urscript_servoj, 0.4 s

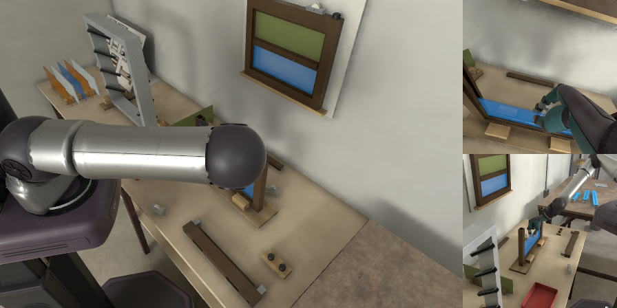R joints 22 83 50 111 21 -30 -55, 456 264 127, -15 35 -92, 93 37 -1, 0, tips 15 38 125, 22 51 126, 6 54 125, -10 43 55, -22 42 50. Torso joints 820. Camera 316 -446 845, 15 72 -68, 98 -20 0
servoj([0.3899, 1.4404, 0.8682, 1.9416, 0.3594, -0.5208, -0.9677])
rq_move(255)
set_thumb([0.015, 0.038, 0.125])
set_index([0.022, 0.051, 0.126])
set_middle([0.006, 0.054, 0.125])
set_ring([-0.010, 0.043, 0.055])
set_little([-0.022, 0.042, 0.050])
set_torso([0.820])

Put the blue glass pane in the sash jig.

servoj([0.3902, 1.4500, 0.8653, 1.9351, 0.3508, -0.5210, -0.9671])
set_thumb([0.014, 0.037, 0.125])
set_index([0.022, 0.052, 0.126])
set_middle([0.006, 0.055, 0.125])
set_ring([-0.011, 0.043, 0.055])
set_little([-0.021, 0.042, 0.050])
